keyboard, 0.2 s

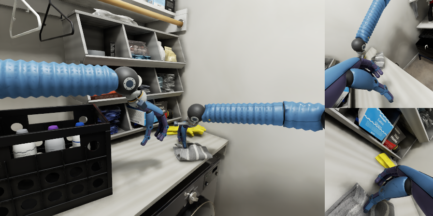R 134 407 841, -1 100 5, -19 -5 98, 63, tips 15 0 143, 23 78 142, 6 78 142, -10 76 138. L -26 259 555, 0 100 0, -78 0 -63, 58, tips 15 -5 144, 23 -78 142, 6 -78 142, -10 -79 138. Camera 432, 1 24 97, 100 -5 0

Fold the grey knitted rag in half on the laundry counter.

R> a1 r1 w2 i1 z5 L> x1
